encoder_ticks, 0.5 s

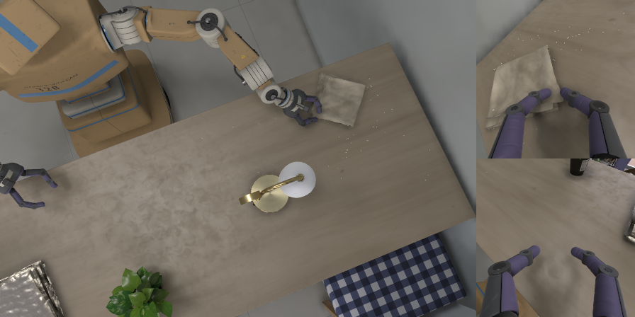R joints 130 44 -78 122 -72 1 -132, 486 -141 837, 56 44 -70, 62 -79 0, 50, tips 0 -33 146, 0 33 146. L joints 135 60 -123 54 -60 -22 -160, 544 758 770, 41 65 -64, 64 -71 -31, 13, tips 0 15 146, 0 -14 146. Torso joints 169. Camera 772 382 1937, -16 6 -99, 36 93 0
3530,2549,1157,3438,1232,2055,545,50,0,-33,146,0,33,146,3581,2729,651,2658,1363,1800,230,13,0,15,146,0,-14,146,169

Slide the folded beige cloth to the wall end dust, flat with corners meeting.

3530,2549,1157,3438,1232,2055,545,50,0,-34,146,0,33,146,3587,2741,650,2665,1365,1798,223,0,0,9,144,0,-5,143,169
